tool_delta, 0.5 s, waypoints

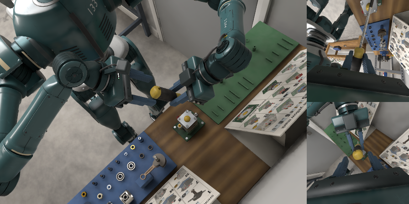R -129 566 292, 62 78 9, 13 0 -99, 60. L -72 632 299, -72 69 -10, 13 0 -99, 29. Base. Camera 888, -18 89 41, 98 20 0

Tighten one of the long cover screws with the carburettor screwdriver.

R500501559500500500500 L500500500500500500471 B500500500
